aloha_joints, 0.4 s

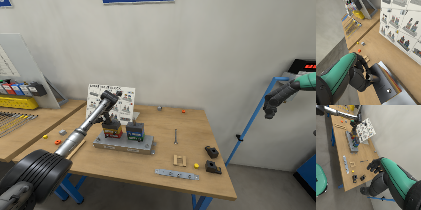R joints 96 113 -50 132 122 -84 -2, 270 -332 444, -1 0 -100, 87 50 -1, 62, tips 15 8 124, 21 85 125, 4 85 125, -13 85 122, -28 88 109. L joints 62 9 -34 51 -3 -97 81, 655 247 161, 1 -1 -100, -38 -93 1, 0, tips 18 -36 105, 19 -59 105, 6 -43 72, -10 -40 64, -21 -39 58. Torso joints 321. Base. Camera 115 -12 600, 85 -10 -52, -11 -99 0
[1.082, 0.165, -0.589, 0.898, -0.050, -1.699, 1.417, 0.00, 0.018, -0.036, 0.105, 0.019, -0.059, 0.105, 0.006, -0.043, 0.072, -0.010, -0.040, 0.064, -0.021, -0.039, 0.058, 1.670, 1.965, -0.871, 2.298, 2.137, -1.475, -0.037, 0.64, 0.015, 0.008, 0.124, 0.021, 0.085, 0.125, 0.004, 0.085, 0.125, -0.013, 0.085, 0.122, -0.028, 0.088, 0.109, 0.321, 0.000, 0.000, 0.000]

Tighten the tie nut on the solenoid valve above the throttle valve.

[0.932, 0.382, -0.582, 1.223, 0.230, -1.432, 0.854, 0.00, 0.020, -0.054, 0.095, 0.022, -0.045, 0.099, 0.007, -0.043, 0.068, -0.010, -0.040, 0.060, -0.020, -0.039, 0.055, 1.668, 1.964, -0.874, 2.298, 2.134, -1.472, -0.037, 0.65, 0.015, 0.008, 0.124, 0.021, 0.085, 0.125, 0.004, 0.085, 0.125, -0.013, 0.086, 0.122, -0.028, 0.088, 0.109, 0.322, 0.000, 0.000, 0.000]
